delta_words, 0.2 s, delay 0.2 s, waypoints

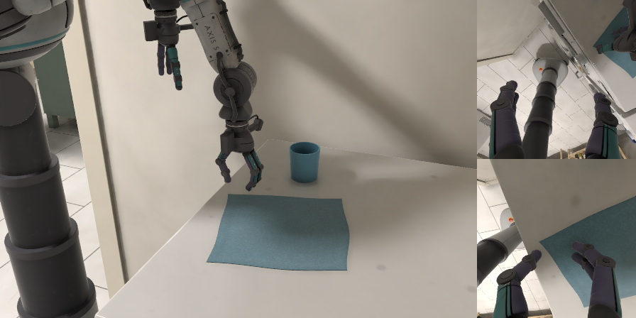R -14 419 789, 0 100 0, 86 0 -52, 34, tips 0 -23 96, 8 23 97, -8 23 97. L -127 261 886, 0 100 0, 35 0 -94, 83, tips 0 50 96, 8 -49 97, -8 -49 97. Camera 456, -2 43 90, 100 4 0

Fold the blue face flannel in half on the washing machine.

R down 27 tipaway 0 close 1t500500500i500500500m500500500 L right 0
